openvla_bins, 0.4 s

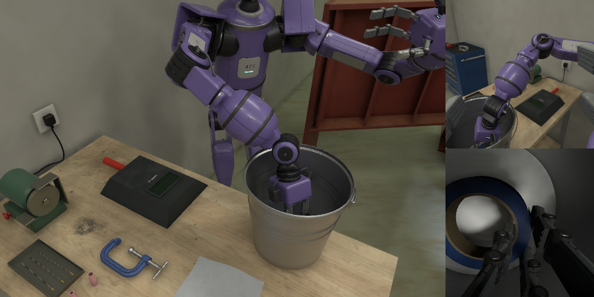R 205 231 965, 16 93 33, 42 24 -88, 14. L 399 -274 849, -97 19 -11, -22 -75 62, 128. Camera 833, -1 -80 -60

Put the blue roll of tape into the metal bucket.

128 128 128 128 128 128 92 128 128 128 128 128 128 255
